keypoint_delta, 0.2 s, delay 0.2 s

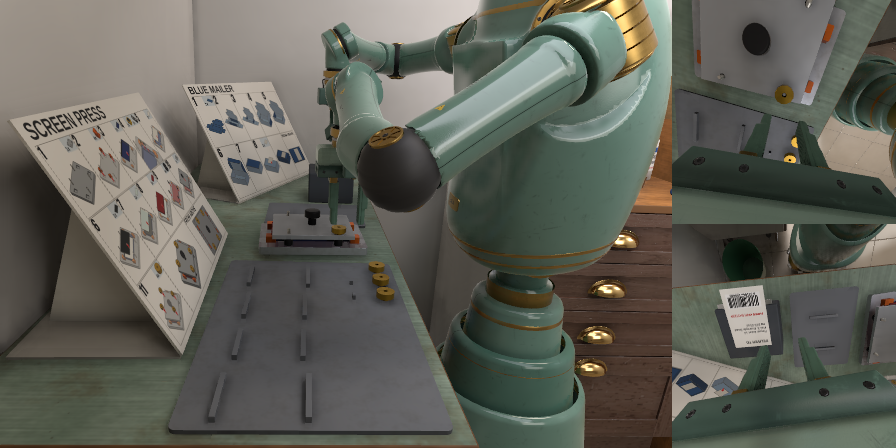R 8 171 1177, 0 100 0, 19 0 -98, 40. L 31 253 819, 0 100 0, 99 0 13, 36. Base. Camera 334, 2 31 95, 100 -5 0

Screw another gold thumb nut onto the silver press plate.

R500500500 L508500479495501513504501481 B500500500
